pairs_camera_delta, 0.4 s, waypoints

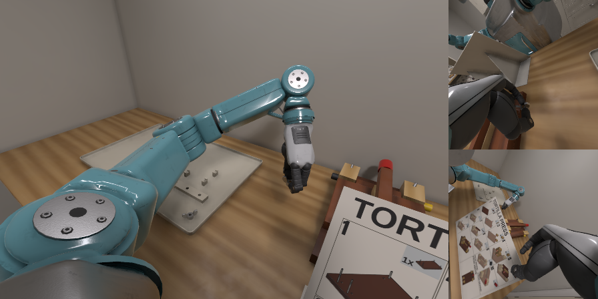R 360 80 -84, 0 86 52, 0 -52 86, 17, tips 15 24 124, 15 69 125, 7 44 74. L 149 82 471, 3 86 51, -2 -51 86, 4, tips 18 -33 106, 19 -59 108, 7 -45 63. Base. Head 60 31. Camera 409, 0 -86 -52

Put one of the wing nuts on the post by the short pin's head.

R: position x=+0 y=+0 z=+0 grip=+1 thumb thumb_x=+0 thumb_y=+0 thumb_z=+0 index index_x=+0 index_y=+0 index_z=+0 middle middle_x=+0 middle_y=+0 middle_z=+0 | L: position x=+85 y=+31 z=-115 rotation rx=-0.5 ry=+5.8 rz=+2.9 grip=-4 thumb thumb_x=+0 thumb_y=-2 thumb_z=-2 index index_x=+1 index_y=+5 index_z=-2 middle middle_x=+0 middle_y=+0 middle_z=+0 | base forward=+0 left=+0 turn_left=+0.0
